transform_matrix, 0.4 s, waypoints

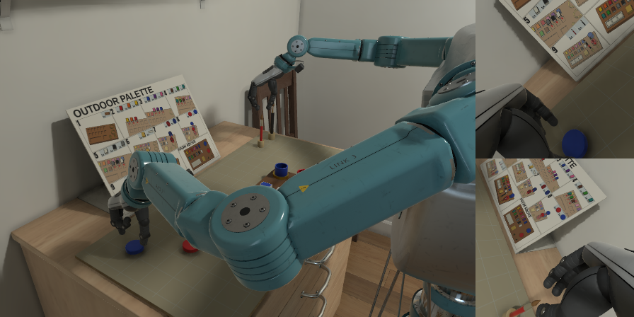R 652 -282 160, 0 0 -100, 87 50 0, 21, tips 15 29 124, 24 65 126, 6 65 125. L 615 348 56, 0 0 -100, -100 0 0, 32, tips 15 -14 124, 15 -79 126, 6 -44 74. Base. Camera 88 742 554, 49 -75 -45, -84 -55 0
right matrix: -0.499 0.866 -0.003 0.652 0.866 0.500 0.002 -0.282 0.003 -0.002 -1.000 0.160; gripper: 0.021; thumb: 0.015 0.029 0.124; index: 0.024 0.065 0.126; middle: 0.006 0.065 0.125
left matrix: 0.005 -1.000 -0.004 0.615 -1.000 -0.005 -0.001 0.348 0.001 0.004 -1.000 0.056; gripper: 0.032; thumb: 0.015 -0.014 0.124; index: 0.015 -0.079 0.126; middle: 0.006 -0.044 0.074
base: 0.000 0.000 0.000

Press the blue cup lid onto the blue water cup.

right thumb: 0.015 0.028 0.124; middle: 0.006 0.064 0.125
left matrix: 0.005 -1.000 -0.003 0.616 -1.000 -0.005 0.001 0.347 -0.001 0.003 -1.000 0.039; thumb: 0.015 -0.016 0.124; index: 0.015 -0.078 0.126
